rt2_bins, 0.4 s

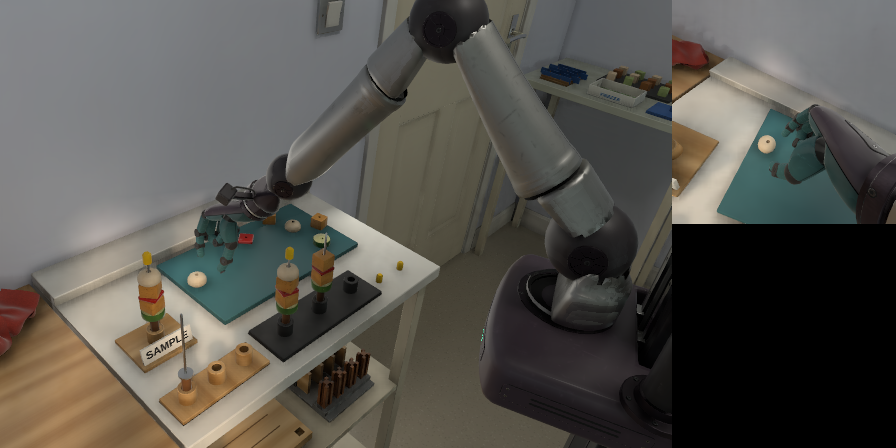R 652 41 66, 10 29 -95, 95 -32 0, 28, tips 15 18 124, 15 77 126, 6 44 74, -10 41 66, -22 39 60. Camera 158 738 710, 29 -78 -55, -91 -40 9

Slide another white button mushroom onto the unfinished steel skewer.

0 137 134 124 129 128 127 182 128 128 128 128 128 128 128 128 128 128 128 128 128 128 128
